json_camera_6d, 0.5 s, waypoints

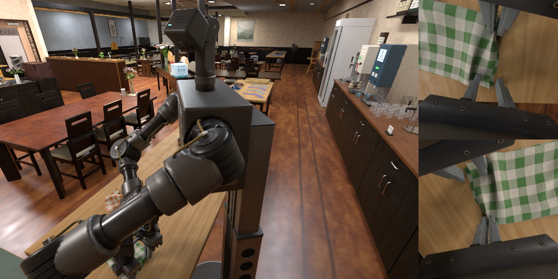R -256 482 874, -12 94 31, -81 -27 52, 5. L -307 520 796, -8 86 50, 80 35 -48, 35. Base. Camera 841, 0 -89 -45
{"right": {"position": [-0.256, 0.482, 0.874], "rotation": [-0.576, 0.184, -0.796, -0.808, -0.271, 0.523], "gripper": 0.005}, "left": {"position": [-0.307, 0.520, 0.796], "rotation": [0.591, -0.359, 0.722, 0.803, 0.350, -0.482], "gripper": 0.035}, "base": [0.000, 0.000, 0.000]}

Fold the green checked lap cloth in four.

{"right": {"position": [-0.256, 0.486, 0.877], "rotation": [-0.579, 0.189, -0.794, -0.808, -0.269, 0.525], "gripper": 0.006}, "left": {"position": [-0.309, 0.523, 0.799], "rotation": [0.593, -0.359, 0.721, 0.797, 0.388, -0.463], "gripper": 0.024}, "base": [0.000, 0.000, 0.000]}
